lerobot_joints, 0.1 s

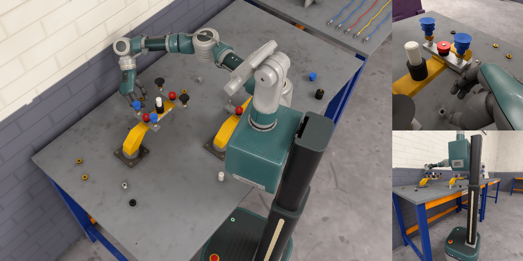R joints 85 28 -95 49 135 -96 -64, 557 -119 951, -50 -4 -87, -8 100 0, 25, tips 15 27 124, 24 67 125, 6 67 125, -10 40 66, -21 39 60. Torso joints 691. Base. Camera -90 673 2155, 27 -51 -82, -89 -45 -2
{"j1.pos": 84.9, "j2.pos": 27.7, "j3.pos": -94.9, "j4.pos": 48.6, "j5.pos": 135.2, "j6.pos": -96.4, "j7.pos": -64.5, "grip.pos": 26, "thumb_x.pos": 14.9, "thumb_y.pos": 26.9, "thumb_z.pos": 124.4, "index_x.pos": 23.9, "index_y.pos": 66.8, "index_z.pos": 125.2, "middle_x.pos": 6.3, "middle_y.pos": 66.7, "middle_z.pos": 125.1, "ring_x.pos": -9.9, "ring_y.pos": 39.9, "ring_z.pos": 66.1, "little_x.pos": -21.4, "little_y.pos": 39.2, "little_z.pos": 59.6, "t1.pos": 690.6, "forward.pos": 0.0, "left.pos": 0.0, "turn_left.pos": 0.0}

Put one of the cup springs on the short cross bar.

{"j1.pos": 82.6, "j2.pos": 26.8, "j3.pos": -95.2, "j4.pos": 46.7, "j5.pos": 134.4, "j6.pos": -95.2, "j7.pos": -66.7, "grip.pos": 26, "thumb_x.pos": 15.0, "thumb_y.pos": 26.6, "thumb_z.pos": 124.5, "index_x.pos": 23.9, "index_y.pos": 67.0, "index_z.pos": 125.2, "middle_x.pos": 6.3, "middle_y.pos": 66.7, "middle_z.pos": 125.1, "ring_x.pos": -10.3, "ring_y.pos": 40.0, "ring_z.pos": 66.2, "little_x.pos": -20.8, "little_y.pos": 38.5, "little_z.pos": 59.2, "t1.pos": 690.9, "forward.pos": 0.0, "left.pos": 0.0, "turn_left.pos": 0.0}
